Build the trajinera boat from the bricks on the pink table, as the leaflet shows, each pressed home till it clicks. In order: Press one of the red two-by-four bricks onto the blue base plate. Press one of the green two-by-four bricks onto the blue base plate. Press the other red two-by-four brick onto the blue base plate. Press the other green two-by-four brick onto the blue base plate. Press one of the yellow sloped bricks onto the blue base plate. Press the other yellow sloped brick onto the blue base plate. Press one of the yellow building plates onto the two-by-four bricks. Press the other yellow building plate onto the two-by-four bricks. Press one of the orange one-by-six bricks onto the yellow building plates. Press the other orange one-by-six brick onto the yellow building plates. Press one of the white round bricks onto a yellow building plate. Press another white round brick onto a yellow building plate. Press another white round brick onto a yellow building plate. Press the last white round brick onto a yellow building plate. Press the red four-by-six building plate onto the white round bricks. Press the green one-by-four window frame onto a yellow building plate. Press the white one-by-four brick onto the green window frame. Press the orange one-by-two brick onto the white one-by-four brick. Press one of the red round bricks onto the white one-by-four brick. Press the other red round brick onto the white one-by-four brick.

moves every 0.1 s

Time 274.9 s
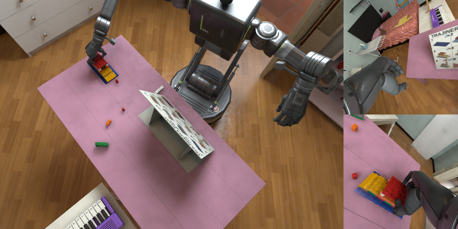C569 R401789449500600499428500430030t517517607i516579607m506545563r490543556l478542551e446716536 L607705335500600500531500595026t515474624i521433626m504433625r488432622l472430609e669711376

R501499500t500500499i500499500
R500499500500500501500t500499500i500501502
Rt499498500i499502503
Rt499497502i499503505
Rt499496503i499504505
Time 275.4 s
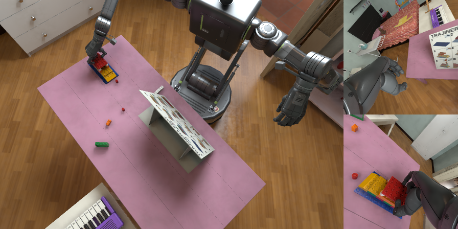C569 R401789449499600499429499430032t516515607i515579610m506545563r490543556l478542551e446716536 L608705335500600500531500595026t515474624i521433626m504433625r488432622l472430609e669711376

Rt500493510i500511514m500499504r500498504l501498502
Rt499492512i500512514m500499506l501498503
Rm500500506r500498507l501498505
Ri501514505m500500506l500499504
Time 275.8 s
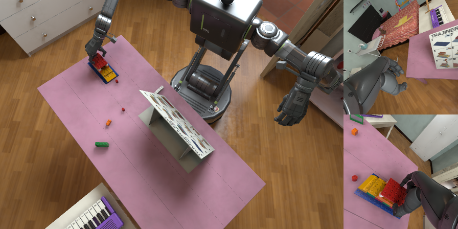C569 R402785449498600497429496430040t515506620i515579623m506544568r490541560l479539554e447716537 L609705335499600500532500595026t515474624i521433626m504433625r488432622l472430609e669711377

Rt499500501i501514502m500500505r500500504
Ri502514500m500499504r500500502l500500502
R499502499i500501498r500500502
Ri499496496m500500501r500500502l501500502
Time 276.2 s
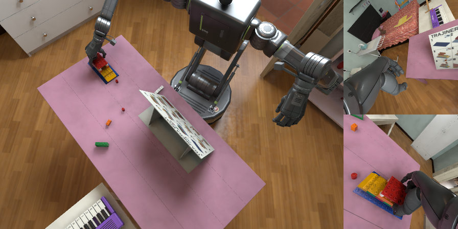C569 R401790449500600499429499430047t514506621i516593624m506543574r490541564l478539558e446716536 L607706334500600501531500595026t515474624i521433626m504433625r488432622l472430609e668711376

Ri499495497
Ri499497498
Rl500500501
R499498499
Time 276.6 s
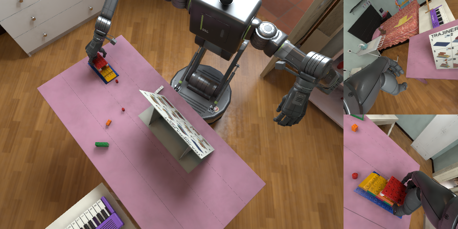C569 R401789449500600499428499430044t514506621i515588621m506543574r490541566l479539559e446716536 L608705335500600500531500595026t515474624i521433626m504433625r488432622l472430609e669711377

R500494500
R500488500
R501482500
R500480500t501500500
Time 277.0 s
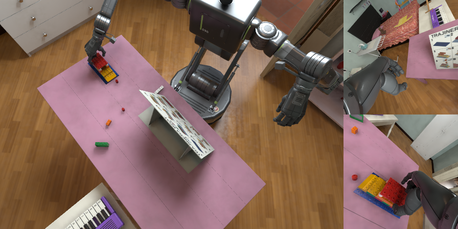C569 R401785449500600499429499430044t514506621i515588621m506544574r490541566l479539560e447716537 L607705335500600500531500595026t515474624i521433626m504433625r488432622l472430609e669711377

R500485500
R500490500
R500495500
hold
